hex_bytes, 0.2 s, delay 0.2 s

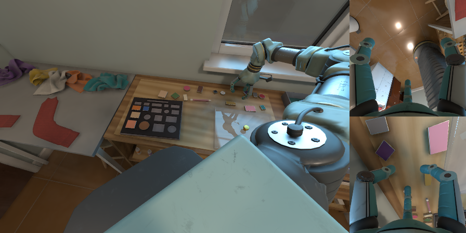R 370 540 554, 0 100 0, -78 0 -63, 61, tips 0 -38 146, 34 19 146, -33 19 147. L -647 256 -23, 0 100 0, 20 0 98, 142, tips 0 82 147, 71 -41 147, -71 -41 147. Base. Head -34 54. Camera 599, 0 81 58, 100 0 0

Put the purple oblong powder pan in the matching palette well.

8007E480F7EC81185591D800800800800800800800800800800800800800800800000800800800800800800800800800800800800800800
